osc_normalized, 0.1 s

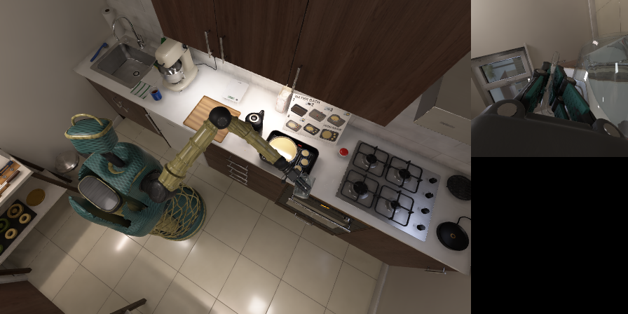R 561 -903 209, -18 -95 -26, 51 14 -85, 9. Base. Camera 48 -779 1544, 31 24 -92, 55 -83 -3

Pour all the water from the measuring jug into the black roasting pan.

[0.005, 0.000, 0.005, -0.003, 0.013, 0.000, 1.00, 0.000, 0.000, 0.000]
